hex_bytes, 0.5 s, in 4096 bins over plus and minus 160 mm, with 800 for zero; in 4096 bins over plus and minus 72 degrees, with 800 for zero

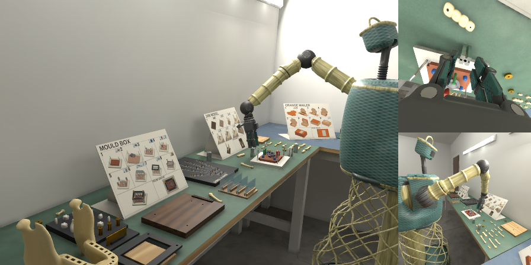R 365 542 2098, 23 97 -12, 47 0 88, 38. Base. Camera 1487, 1 22 97, 100 -4 0

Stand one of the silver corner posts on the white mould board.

8517FC932800800800A99800800800
